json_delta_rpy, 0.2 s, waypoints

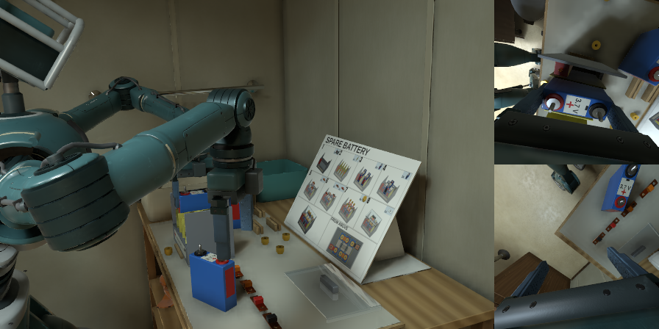R 366 -334 1002, -1 0 -100, 60 80 -1, 110. L 417 164 912, -4 1 -100, 100 0 -4, 100. Base. Camera 158 -999 1289, 32 92 -23, 94 -34 -5

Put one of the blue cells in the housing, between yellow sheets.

{"right": {"position": {"x": -0.1, "y": -0.1, "z": 0.0}}, "left": {"position": {"x": -3.5, "y": -0.3, "z": -1.0}, "rotation": {"roll": -0.3, "pitch": -1.8, "yaw": 0.0}, "grip": 0.82}, "base": {"forward": -0.1, "left": 0.1, "turn_left": 0.0}}
